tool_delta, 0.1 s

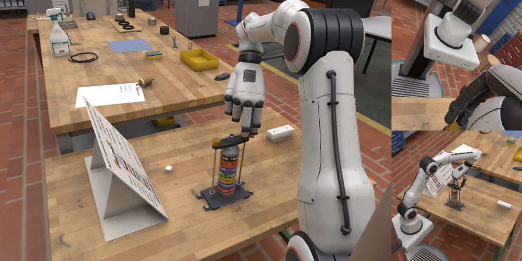R 173 470 732, 0 100 0, -17 0 -99, 13, tips 19 49 176, 33 79 177, 9 88 178, -14 61 79, -31 60 72. Base. Camera 725, 2 55 84, 100 -3 0

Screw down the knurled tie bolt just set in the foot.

R499500500500500500487t502515495i499495498m500491496r500500500l501500500 B500500500
